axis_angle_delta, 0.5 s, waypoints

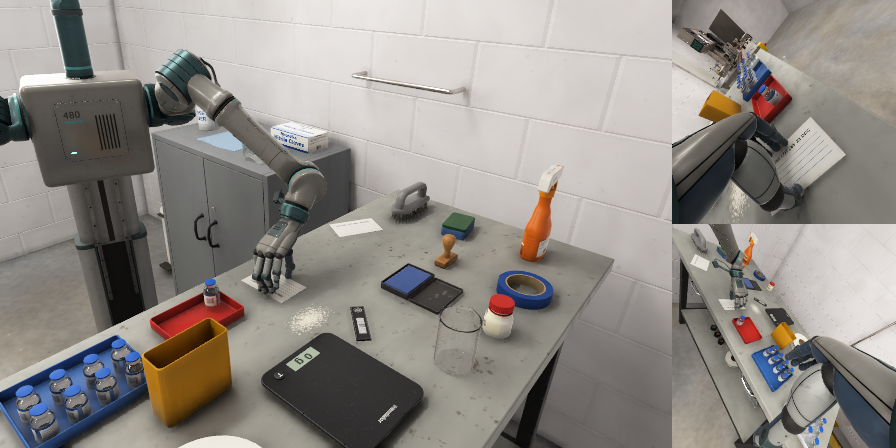R 489 -250 324, 0 0 -100, 71 70 0, 93, tips 15 -10 122, 21 103 119, 4 105 123, -13 105 119, -28 101 98. L 576 271 15, 12 4 -99, -32 95 0, 57, tips 13 -12 122, 21 -82 123, 4 -84 123, -13 -79 119, -27 -80 106. Camera 1396 -59 591, -77 45 -45, 50 87 2

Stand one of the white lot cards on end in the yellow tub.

right position: 0.1 0.1 0.0; rotation: -0.95 0.31 -0.08 0.1; thumb: 0.0 0.0 0.0
left position: -8.9 2.0 -0.2; rotation: -0.01 0.03 -1.00 8.5; gripper: 4.1; thumb: 0.3 -1.2 -0.1; index: 0.0 0.8 0.0; middle: 0.0 0.6 0.0; ring: 0.0 0.1 0.0
